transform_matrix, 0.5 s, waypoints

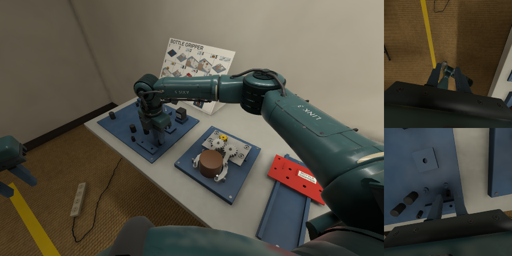R 529 -29 866, 0 0 -100, -82 -57 0, 26. L 399 309 937, 0 0 -100, 36 -93 0, 32. Base. Head -18 42. Camera 109 -26 1277, 71 -23 -67, -31 -95 0
right matrix: 0.573 -0.820 0.002 0.529 -0.820 -0.573 -0.003 -0.029 0.003 0.000 -1.000 0.866; gripper: 0.026
left matrix: 0.934 0.358 -0.001 0.399 0.358 -0.934 0.001 0.309 -0.001 -0.001 -1.000 0.937; gripper: 0.032
base: 0.000 0.000 0.000
head: -0.314 0.733

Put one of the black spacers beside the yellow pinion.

right matrix: 0.573 -0.820 0.002 0.529 -0.820 -0.573 -0.003 -0.031 0.004 0.000 -1.000 0.848
head: -0.312 0.733
